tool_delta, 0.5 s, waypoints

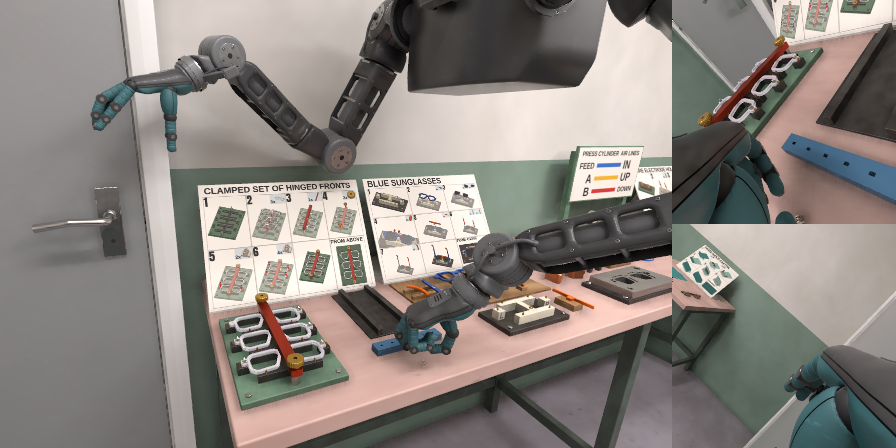R -351 33 666, -30 94 -15, -74 -33 -58, 96, tips 15 -12 123, 21 106 124, 4 106 125, -13 107 122. L 168 399 567, 0 100 0, 100 0 -9, 7, tips 17 -31 107, 18 -63 108, 6 -43 74, -10 -41 66. Base. Camera 422, 1 27 96, 100 -3 0

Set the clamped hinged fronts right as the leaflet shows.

R500500500500500500500 L499503526500500500501t501501500i500499500m500500500r500500499 B500500500
